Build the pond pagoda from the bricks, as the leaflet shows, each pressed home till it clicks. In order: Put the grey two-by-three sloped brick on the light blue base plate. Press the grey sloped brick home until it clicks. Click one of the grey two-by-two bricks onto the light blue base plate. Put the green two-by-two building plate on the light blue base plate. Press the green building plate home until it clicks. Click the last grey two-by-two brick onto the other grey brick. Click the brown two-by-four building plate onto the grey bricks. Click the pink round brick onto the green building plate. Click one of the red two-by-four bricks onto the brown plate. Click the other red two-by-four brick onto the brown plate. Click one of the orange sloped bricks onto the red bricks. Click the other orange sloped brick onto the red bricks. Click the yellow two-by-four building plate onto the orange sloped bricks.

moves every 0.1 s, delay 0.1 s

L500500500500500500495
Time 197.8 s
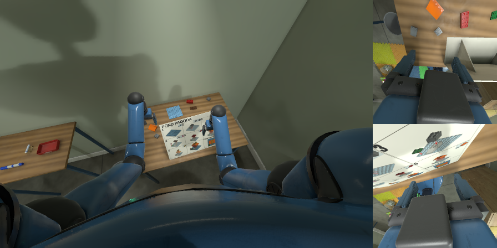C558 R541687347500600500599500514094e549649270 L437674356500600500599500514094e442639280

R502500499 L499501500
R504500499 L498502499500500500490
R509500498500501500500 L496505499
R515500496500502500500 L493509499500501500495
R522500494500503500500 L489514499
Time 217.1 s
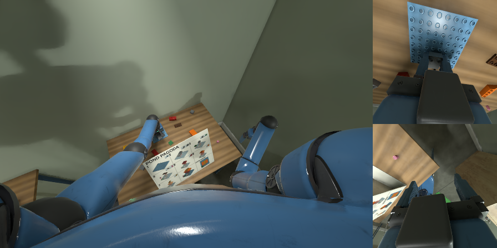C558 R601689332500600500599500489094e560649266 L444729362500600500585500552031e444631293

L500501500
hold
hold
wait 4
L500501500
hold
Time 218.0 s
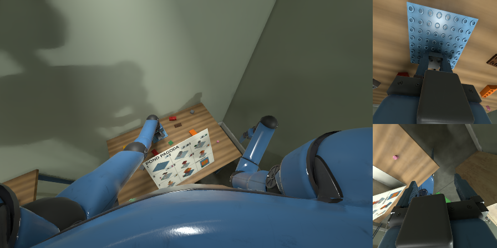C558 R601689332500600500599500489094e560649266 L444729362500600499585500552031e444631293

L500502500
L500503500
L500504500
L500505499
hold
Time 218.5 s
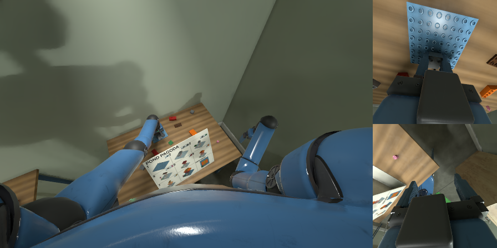C558 R601689332500600500599500489094e560649266 L444729363500600499585500552031e444629295

L500506499
hold
hold
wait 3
L500506500
L500507500
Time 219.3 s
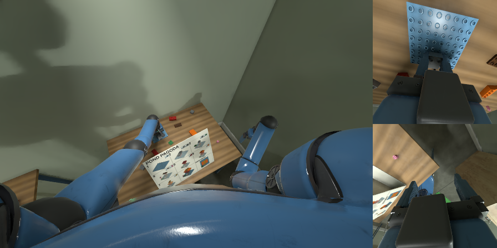C558 R601689332500600500599500489094e560649266 L444729363500600499585500552031e444629296

L500509499
L500510499
L500510498
L500511496
hold
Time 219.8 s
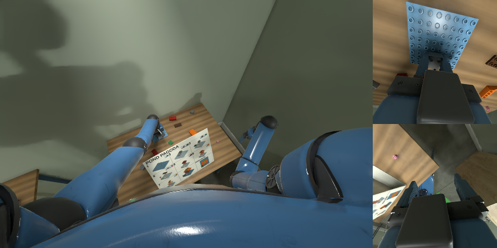C558 R601689332500600500599500489094e560650267 L444730364500600500585500552031e444627298

hold
hold
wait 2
R499501503
R499504503e500504500 Le500509494
R499507503e500507500 Le500517489
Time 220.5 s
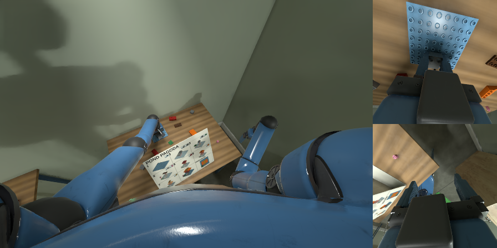C558 R601689332500600500599500489094e560649267 L444730364500600500585500552031e444627299

R499508502e500509500 Le500517490
R500507502 Le500512494
R500506501
Le500503500
R499501502
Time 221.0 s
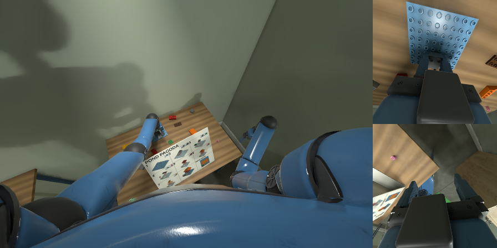C558 R601689332500600500599500489094e560649267 L444726364500600500585500552030e444631293

hold
hold
hold
L500513497
L500514496
L499516496
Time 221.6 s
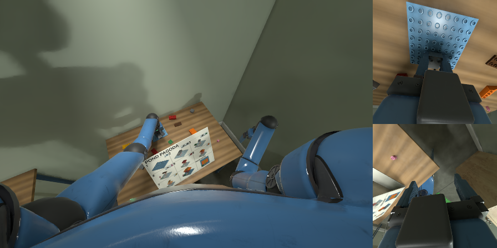C558 R601689332500600500599500489094e560650267 L444726364500600500585500552030e444631294

L499517496
L499519496
L499520496
hold
hold
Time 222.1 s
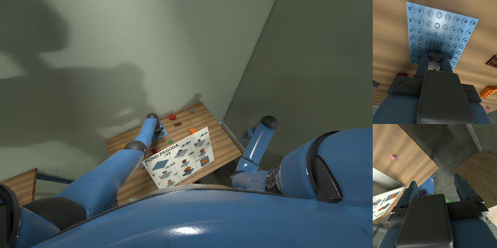C558 R601689333500600501599500489094e560650268 L443726365500600500585500552030e443630297

hold
hold
hold
L499516496
L499513496
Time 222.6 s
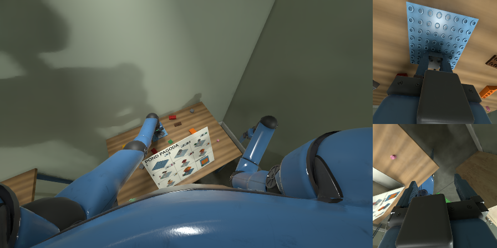C558 R601689333500600501599500489094e560650268 L443726365500600500585500552030e443630297

L500509496
L500505496
L500502497
L500500497499500500515
L500500497499500500509
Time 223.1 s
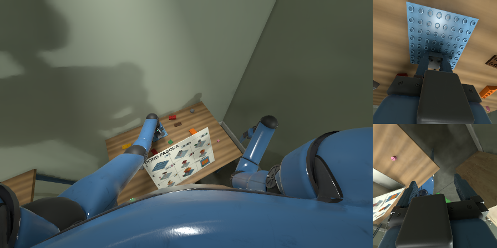C558 R601689331500600500599500489094e560649265 L444726362500600500585500552031e444633290

hold
L500500499500500500500
hold
hold
hold
hold
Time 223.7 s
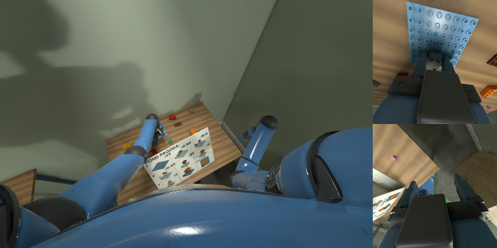C558 R601689332500600500599500489094e560649266 L444726362500600500585500552040e444633290

hold
L500498499
L500496499
hold
hold
hold
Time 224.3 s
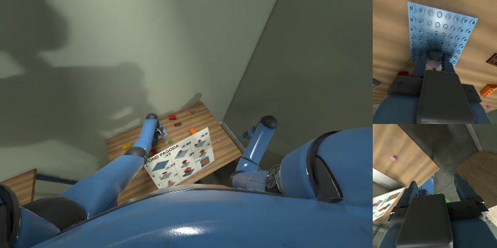C558 R601689332500600500599500489094e560649266 L444725362500600500585500552040e444634289

hold
hold
L500500500500500500478
hold
hold
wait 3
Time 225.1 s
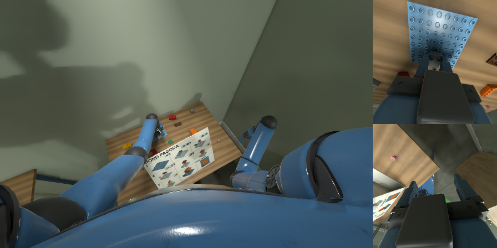C558 R601689332500600500599500489094e560649266 L444725362500600500585500552030e444634289

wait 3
L499502500
L499504500
L499506500
L500508500
L500511500
L500512500
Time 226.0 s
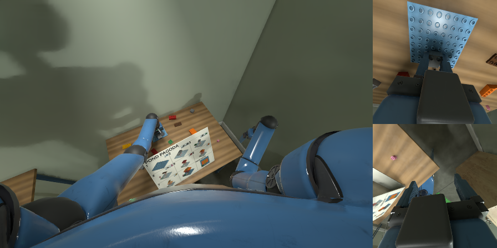C558 R601689332500600500599500489094e560650267 L444725363500600500585500552030e444633291

L499513499
hold
L499514499
hold
hold
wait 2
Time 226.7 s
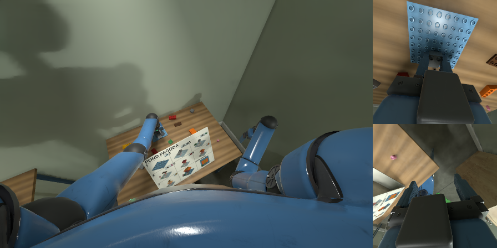C558 R601689332500600500599500489094e560650267 L443725364500600500585500552030e444632294

L500515499
L500517499
L500518499
L500519499
hold
hold
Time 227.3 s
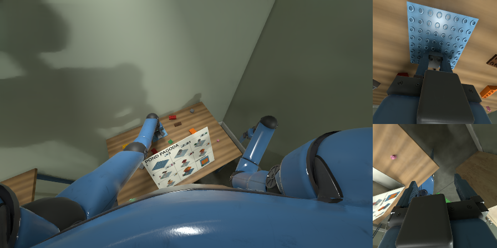C558 R601689333500600501599500489094e560650268 L443726364500600500585500552030e444631295

L500518498
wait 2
L500514498
L500510498
L500506498
L500503498
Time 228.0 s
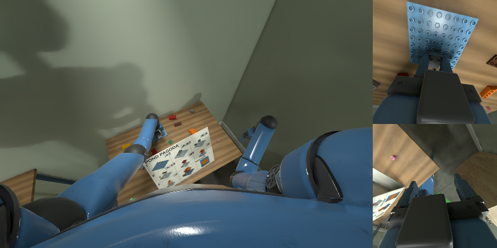C558 R601689332500600500599500489094e560649266 L444726363500600500585500552030e444632292

L500501499
L501500499500500500522
hold
hold
hold
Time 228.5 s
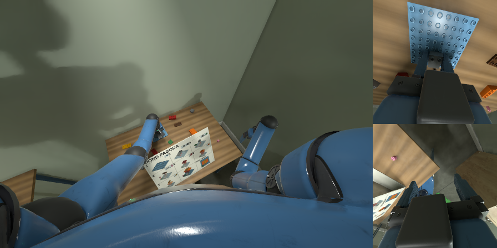C558 R601689332500600500599500489094e560649266 L444726362500600500585500552043e444634289

hold
hold
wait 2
L500497500
L499492500
L499486500
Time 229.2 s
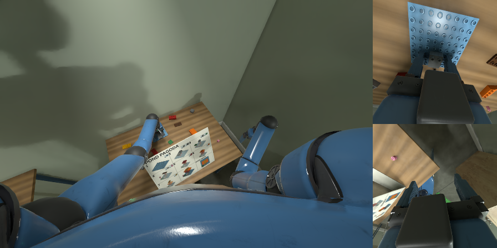C558 R601689332500600500599500489094e560649266 L444725362500600500585500552052e444634289

L497481500
L488480498500502500500
L476483496500504500500
L463489493499506500500
L456493491499507500500
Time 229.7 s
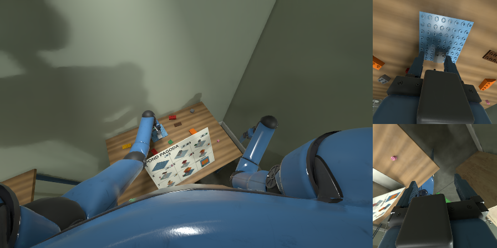C558 R601689332500600500599500489094e560649266 L438716361500600500587500550052e442637284

L454496488500509500500
L455497484500511500500
L458496477500512500500
L462495471500513500500
L467495465500515500500
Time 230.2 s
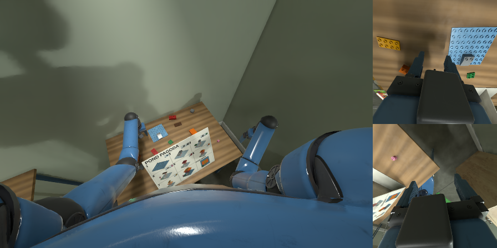C558 R601689331500600500599500489094e561649265 L414713353501600500594500533052e434640277

L472495461500516501500
L482495458499517501500
L493495456499517500500
L505496455500517500500
L515498456500517500500
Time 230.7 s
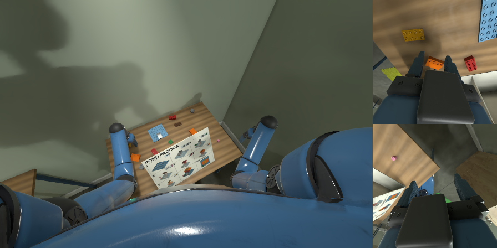C558 R601689332500600500599500489094e561649266 L402710332501600500600500503052e434648259

L520498457499516501500
L523497459499514501500
L525498465500512500500
L524499471500509499500
L521500477499507499500
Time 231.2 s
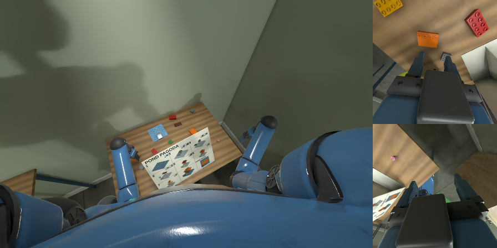C558 R601689332500600500599500489094e560649266 L412708309500600500597500475052e444651236

L517500483499505500500
L511500489500504500500
L506500493
L503500497
hold
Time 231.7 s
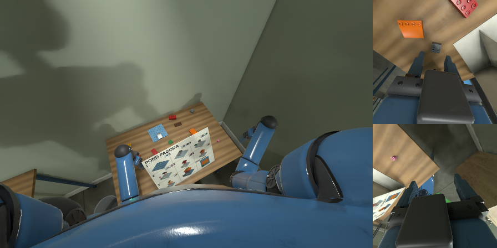C558 R601689332500600500599500489094e560649266 L420708301500600500594500466052e448651226

hold
hold
R500505500e500505500 L500504500e500505500
R500512500e500512500 L500511499e500512500
R500515500e500517500 L500516499e500517500
R500513500e500515500 L500514500e500515500
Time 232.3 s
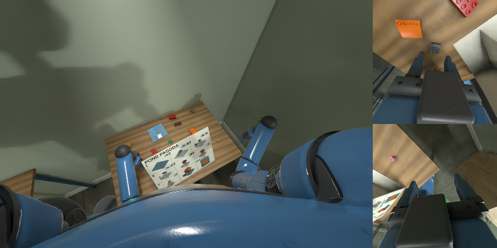C558 R601689332500600500599500489094e560650266 L421708301500600500594500466052e448651225

R500507500
L500501500
hold
hold
L500500500
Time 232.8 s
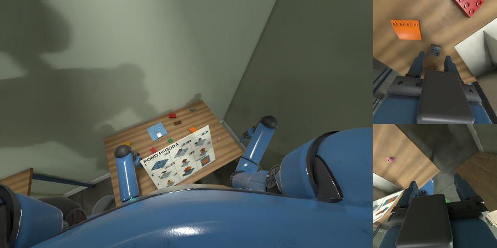C558 R601689332500600500599500489094e560649266 L421708300500600500594500466052e448650225

hold
L500503500
L500506500
L500512499
L500517499500499500500
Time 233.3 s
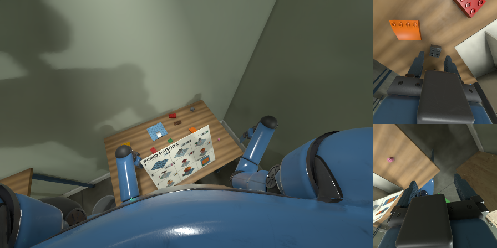C558 R601689332500600500599500489094e560649266 L421710300500600500594500466052e448650225

L500520499
L500520500
L500515500
L500509500
L500504500
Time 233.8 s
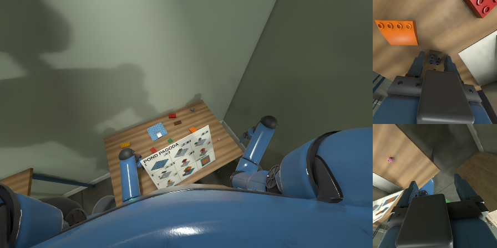C558 R601689332500600500599500489094e560649266 L421720300500600499594500467052e448651226

hold
hold
L501500500500500500466
hold
hold
hold
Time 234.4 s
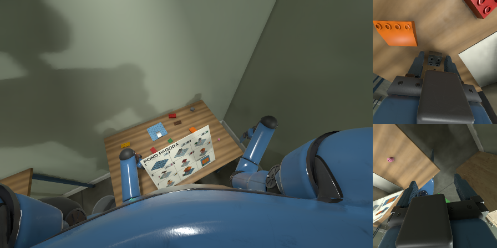C558 R601689332500600500599500489094e560649266 L421721300500600500594500467052e448651226

hold
hold
hold
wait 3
L500497500
L500494500
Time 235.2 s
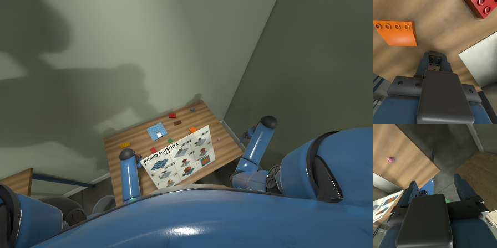C558 R601689332500600500599500489094e560649266 L421721300500600500594500467030e448651226

L500488499
L500483500
L498477502
L495473505500498500500
L486478514500495500500
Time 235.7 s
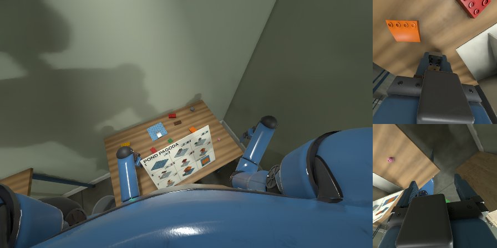C558 R601689332500600500599500489094e560649266 L420711301500600500595500467030e448651225

L477487524499492500500
L473493531499490500500
L474497533500489500500
L477500535500488500500
L480501536500487501500
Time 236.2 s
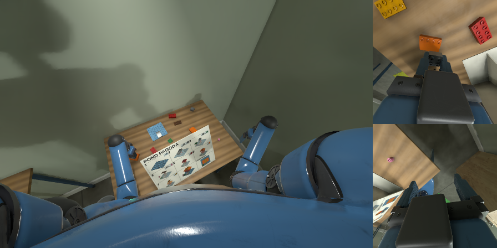C558 R601689331500600500599500489094e561649265 L408706315501600499599499484030e442651241

L483501537501487501500
L485501538501487500500
L489502539500487500500
L494503541500487500500
L502503540501487501500
